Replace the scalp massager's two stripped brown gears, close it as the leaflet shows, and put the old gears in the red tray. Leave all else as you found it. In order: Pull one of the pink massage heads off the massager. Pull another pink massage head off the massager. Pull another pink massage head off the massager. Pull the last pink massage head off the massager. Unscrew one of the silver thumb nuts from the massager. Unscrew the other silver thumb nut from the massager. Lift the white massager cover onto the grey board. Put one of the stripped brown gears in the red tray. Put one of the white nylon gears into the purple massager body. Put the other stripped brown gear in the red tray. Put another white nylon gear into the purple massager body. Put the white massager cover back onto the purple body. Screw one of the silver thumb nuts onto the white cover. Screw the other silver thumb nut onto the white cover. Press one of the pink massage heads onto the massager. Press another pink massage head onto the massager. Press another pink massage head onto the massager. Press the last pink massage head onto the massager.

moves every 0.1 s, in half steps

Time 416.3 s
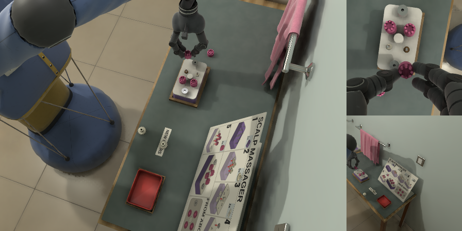C568 R505745415501598481402505520019t500483676i515522678m485525678e430624357

R507496552511464504500
R506498554511466504500e513522503
R504500554511466502500
R506502554511466502500e515528505
R507508550511466502500e519530502
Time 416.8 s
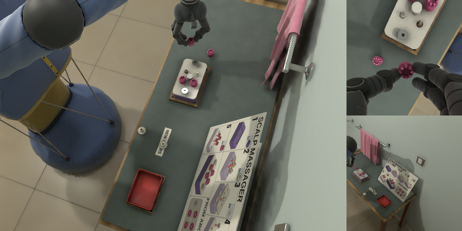C568 R507746430502600491401501488019t500483676i515522678m485525678e433628359

R505522542509466504500e524540497
R503536530511464502500
R500546520511466502500e525548476
R498550511509470502500
R499550506509476502500
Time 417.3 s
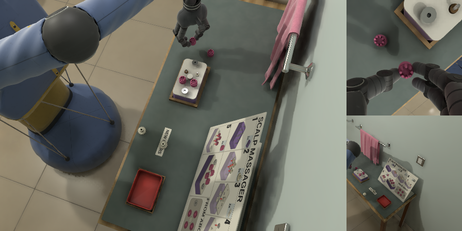C568 R508757436501600499409500460019t500483676i515522678m485525678e439639356

R499546504504486501500
R499544504502494500500
R499536504
R498528502
R498516502
